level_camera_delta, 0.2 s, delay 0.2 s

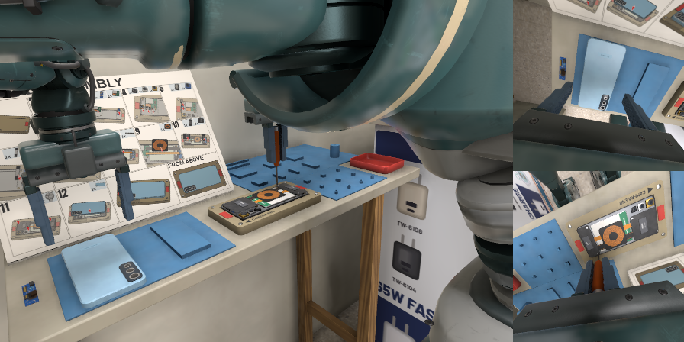R 30 185 654, 0 100 -2, -88 -1 -48, 15. L -244 197 414, 0 100 0, 80 0 61, 92. Base. Camera 271, -2 31 95, 100 6 0

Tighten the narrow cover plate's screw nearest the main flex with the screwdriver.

R501502499500516500485 L500500500
